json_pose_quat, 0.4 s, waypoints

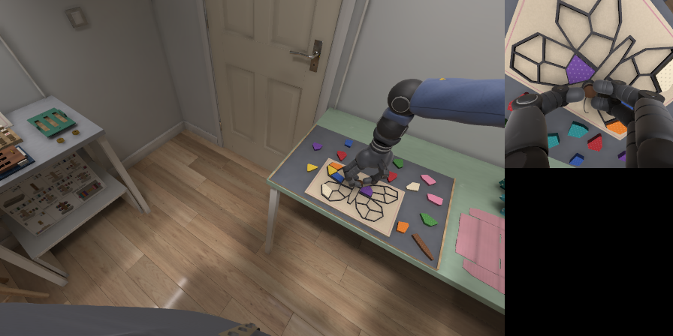R 783 -103 32, 0 1 -100, -40 92 0, 10, tips 0 -18 158, 15 16 161, -15 14 160. Camera 129 29 715, 60 29 -75, 43 -90 0
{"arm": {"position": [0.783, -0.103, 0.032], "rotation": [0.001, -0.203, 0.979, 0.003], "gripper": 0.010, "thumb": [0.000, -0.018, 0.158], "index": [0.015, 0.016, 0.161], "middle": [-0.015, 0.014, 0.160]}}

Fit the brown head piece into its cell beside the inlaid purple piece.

{"arm": {"position": [0.783, -0.103, 0.027], "rotation": [0.003, -0.203, 0.979, 0.003], "gripper": 0.000, "thumb": [0.000, -0.016, 0.157], "index": [0.015, 0.012, 0.159], "middle": [-0.015, 0.012, 0.159]}}
